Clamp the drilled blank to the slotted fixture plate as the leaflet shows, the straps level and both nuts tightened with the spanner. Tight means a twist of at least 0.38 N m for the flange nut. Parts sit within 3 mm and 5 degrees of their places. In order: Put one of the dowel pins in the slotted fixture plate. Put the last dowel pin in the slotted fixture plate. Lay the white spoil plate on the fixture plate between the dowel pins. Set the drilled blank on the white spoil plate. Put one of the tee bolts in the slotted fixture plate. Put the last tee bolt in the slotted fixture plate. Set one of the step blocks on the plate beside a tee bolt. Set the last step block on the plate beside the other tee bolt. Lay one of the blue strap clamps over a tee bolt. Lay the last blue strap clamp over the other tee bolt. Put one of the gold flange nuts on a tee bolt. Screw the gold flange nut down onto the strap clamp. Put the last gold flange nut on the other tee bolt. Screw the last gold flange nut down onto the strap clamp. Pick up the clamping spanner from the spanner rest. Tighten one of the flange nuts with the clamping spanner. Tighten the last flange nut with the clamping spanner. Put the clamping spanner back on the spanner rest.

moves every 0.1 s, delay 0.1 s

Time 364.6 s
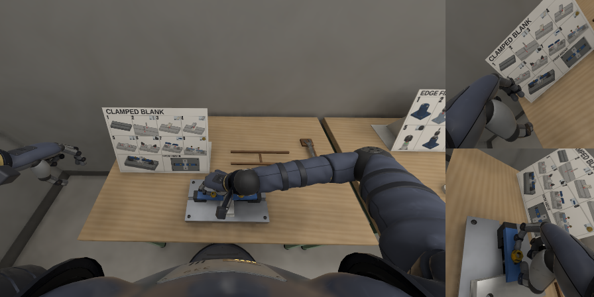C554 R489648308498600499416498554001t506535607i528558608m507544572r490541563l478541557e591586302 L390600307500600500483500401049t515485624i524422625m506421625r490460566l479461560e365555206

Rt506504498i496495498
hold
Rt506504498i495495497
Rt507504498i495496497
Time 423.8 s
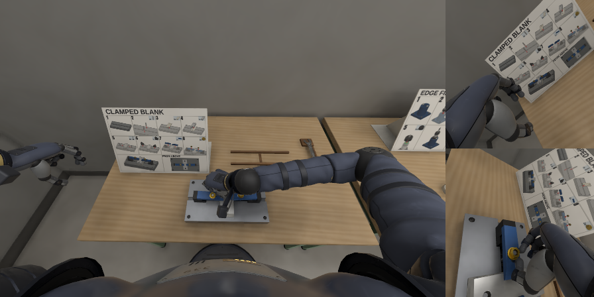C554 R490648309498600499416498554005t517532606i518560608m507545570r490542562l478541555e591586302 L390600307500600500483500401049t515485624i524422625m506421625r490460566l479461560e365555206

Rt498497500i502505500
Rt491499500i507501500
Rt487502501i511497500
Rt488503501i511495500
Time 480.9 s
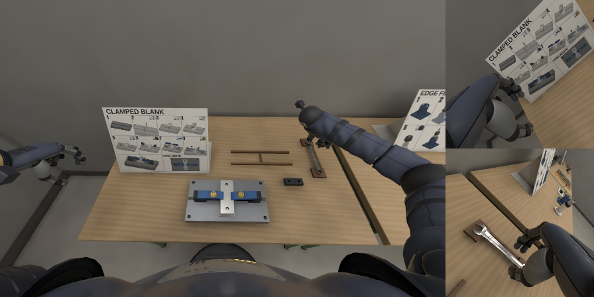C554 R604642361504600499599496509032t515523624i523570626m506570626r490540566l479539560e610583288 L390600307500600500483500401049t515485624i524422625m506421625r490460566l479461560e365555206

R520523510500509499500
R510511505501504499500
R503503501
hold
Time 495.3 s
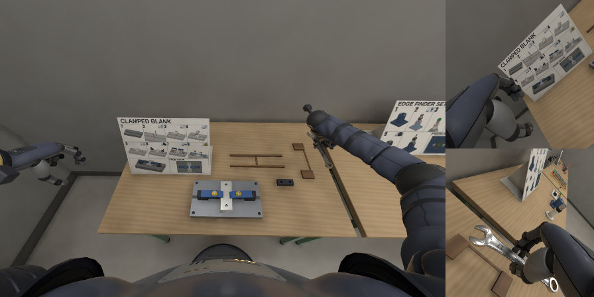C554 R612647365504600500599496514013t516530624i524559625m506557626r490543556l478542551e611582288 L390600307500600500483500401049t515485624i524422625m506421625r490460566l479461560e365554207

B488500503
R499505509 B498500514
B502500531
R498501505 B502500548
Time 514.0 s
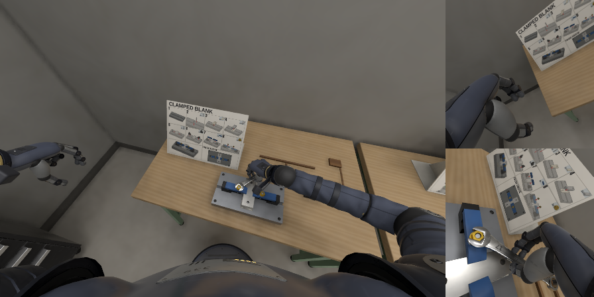C554 R534666334502600508452494588013t515530624i525558625m506558626r490543556l478542551e611602265 L390600307500600500483500401049t515485624i524422625m506421625r490460566l479461560e365554206

R505500488500516500500
R504500488500516500500
R503500487500516500500
R503500487500516500500
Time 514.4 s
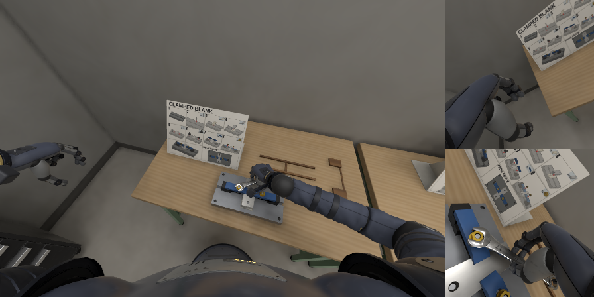C554 R536666330503600508472493596013t515530624i525558625m506558626r490543556l478542551e610606260 L390600307500600500483500401049t515485624i524422625m506421625r490460566l479461560e365554206

R502500486500516499500
R501500487500516499500e489512492
R500500488500514500500i498493498m500488494e490510494
R500500490500511500500
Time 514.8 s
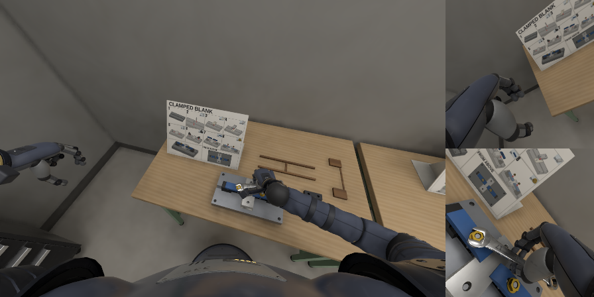C554 R537666325505600507498493600013t515530624i525559625m506558626r490543556l478542551e605612255 L390600307500600500483500401049t515485624i524422625m506421625r490460566l479461560e365554206

R499500492499507500500
R499500495499503499500
hold
R499501498
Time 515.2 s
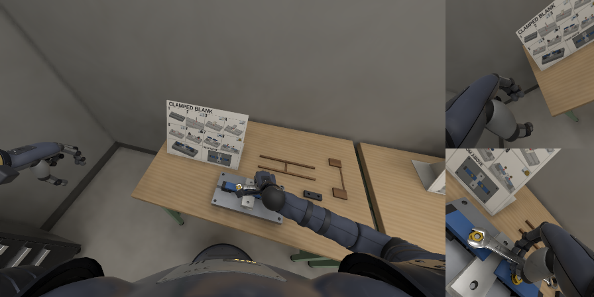C554 R537666323506600507507493599013t516531624i524559626m508558626r490543556l478542551e603613254 L390600307500600500483500401049t515485624i524422625m506421625r490460566l479461560e365554206

hold
R499500499499499500500
R499500501498497500500
R499500502498496500500
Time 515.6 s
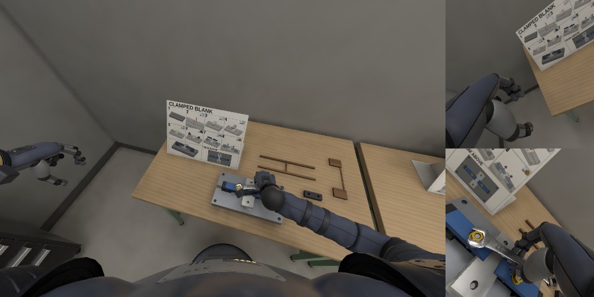C554 R537666323506600506506493600013t516530624i524559626m508558626r490543556l478542551e603613254 L390600307500600500483500401049t515485624i524422625m506421625r490460566l479461560e365554206

R499500503498496500500
R499500503499497500500
hold
hold
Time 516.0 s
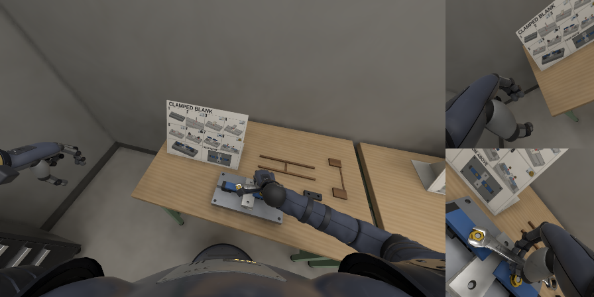C554 R537666324506600504502495600013t516530625i524558626m507557625r490543556l478542551e604612256 L390600307500600500483500401049t515485624i524422625m506421625r490460566l479461560e365554206

hold
R502499500
R505499501
R507499502
R508499502
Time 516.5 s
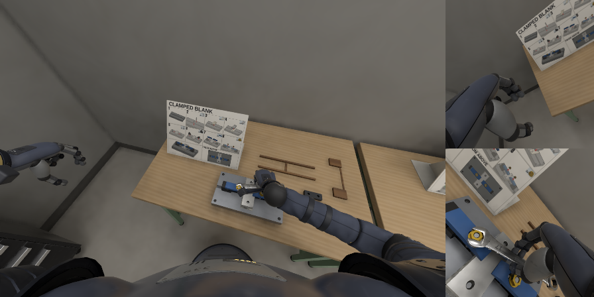C554 R539666325506600505501495600013t516530625i524558626m507557625r490543556l478542551e605611256 L390600307500600500483500401049t515485624i524422625m506421625r490460566l479461560e365554206

R509499503
R511498503
R512496503
R510494502
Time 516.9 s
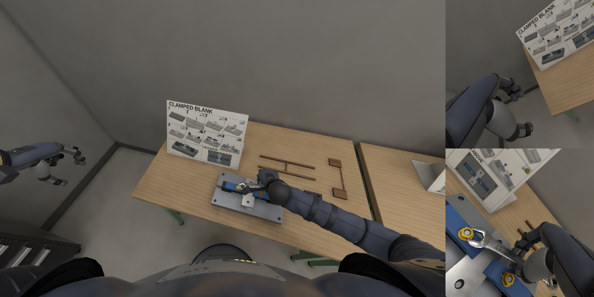C554 R542666326506600505501495600013t516530625i524558626m507557625r490543556l478542551e607610255 L390600307500600500483500401049t515485624i524422625m506421625r490460566l479461560e365554206

R506496501
R502498501
hold
hold
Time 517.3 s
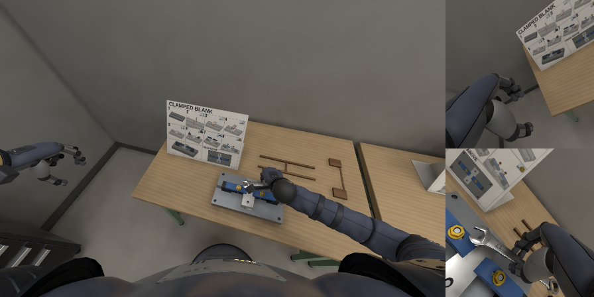C554 R545664326506600505501495600013t517530625i524558626m507557625r490543556l478542551e610608255 L390600307500600500483500401049t515485624i524422625m506421625r490460566l479461560e365554206

R500492500499499500500
R500484500500498500500
R498481503500494500500
R495484506500489501500
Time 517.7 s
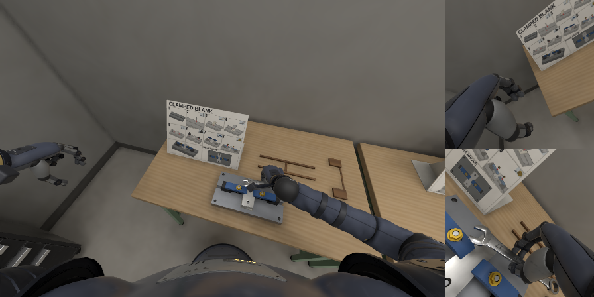C554 R545660326506600505499496600013t517530625i524558626m507557625r490543556l478542551e611607255 L390600307500600500483500401049t515485624i524422625m506421625r490460566l479461560e365554206

R493490510500484501500e510485513
R492498511499480500500
R490502514500478501500
R489503516500478501500
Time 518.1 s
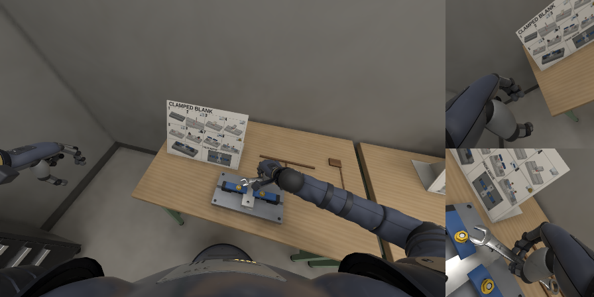C554 R541657331504600505473496596013t517530625i524558626m507557625r490543556l478542551e614601260 L390600307500600500483500401049t515485624i524422625m506421625r490460566l479461560e365554206

R487504517500477501500
R486505517499477501500
R487505517499477501500
R487504518500477501500
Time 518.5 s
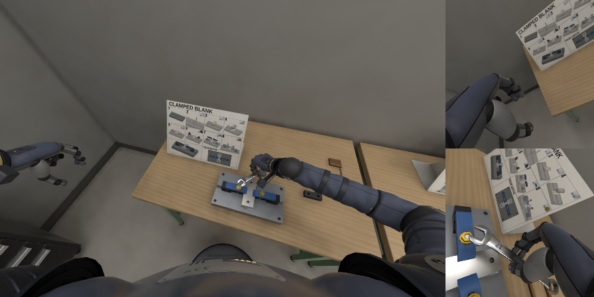C554 R536660338501600505443497582013t517530625i524558626m507557625r490543556l478542551e614597268 L390600307500600500483500401049t515485624i524422625m506421625r490460566l479461560e365554206

R487504518500478501500t499518495
R487505517500479501500
R489504515500480501500
R491503513500483501500
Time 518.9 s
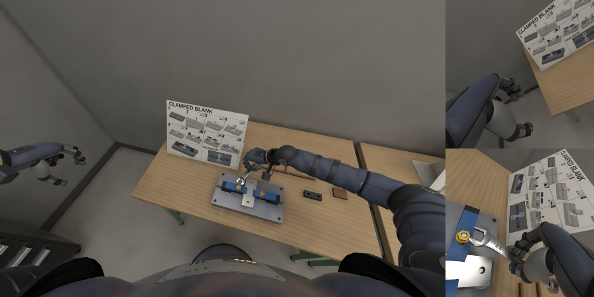C554 R530662346499600505418496557013t516530625i524558626m507557625r490543556l478542551e609592282 L390600307500600500483500401049t515485624i524422625m506421625r490460566l479461560e365554206

R493502510500488500500
R495501506500491500500
R497500503
hold
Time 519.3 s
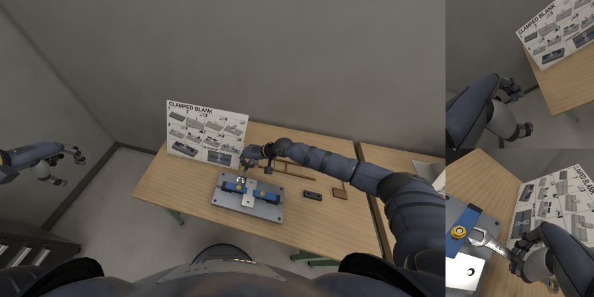C554 R528663349498600504411496545013t516530625i524558626m507557625r490543556l478542551e606591287 L390600307500600500483500401049t515485624i524422625m506421625r490460566l479461560e365554206

hold
hold
R499503499497500496500e495497507
R498507499495499493500
R497507497497499494500
